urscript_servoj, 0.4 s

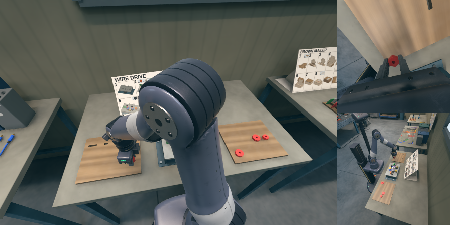R joints -42 28 104 0 48 -37, 339 251 71, 0 0 -100, 98 -20 0, 28. Torso joints 500. Base. Head -10 46. Camera 20 141 677, 69 -12 -72, -17 -99 0
servoj([-0.7299, 0.4865, 1.8128, 0.0034, 0.8409, -0.6392])
rq_move(190)
set_torso([0.500])
set_base([0.000, 0.000, 0.0000])
set_head([-0.1699, 0.8015])

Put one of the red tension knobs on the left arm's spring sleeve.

servoj([-0.4611, 0.3565, 1.8140, -0.0016, 0.9694, -1.5178])
rq_move(252)
set_base([0.000, 0.000, 0.0001])
